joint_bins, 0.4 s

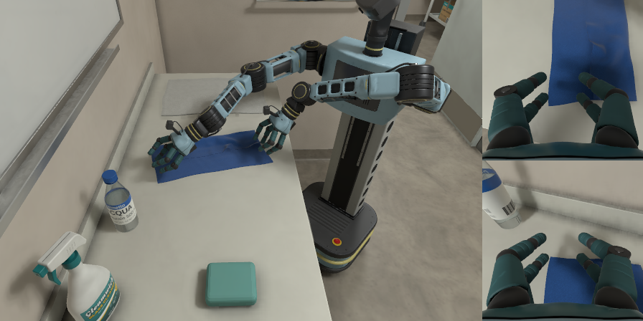R joints 83 21 -81 43 -149 52 -27, 804 -304 971, 79 -35 -51, -40 -92 0, 45, tips 19 -31 131, 19 31 131, -19 31 131, -19 -31 131. L joints 122 4 -115 97 -96 47 -20, 499 -119 966, 51 -32 -80, -53 -85 1, 46, tips 19 31 131, 19 -31 131, -19 -31 131, -19 31 131. Torso joints 629. Camera 1187 421 1657, -55 -51 -66, -69 73 1

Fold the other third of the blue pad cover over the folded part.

128 128 128 128 128 128 128 105 128 128 128 128 128 128 128 128 128 128 128 128 128 127 128 127 129 129 128 106 128 128 128 128 128 128 128 128 128 128 128 128 128
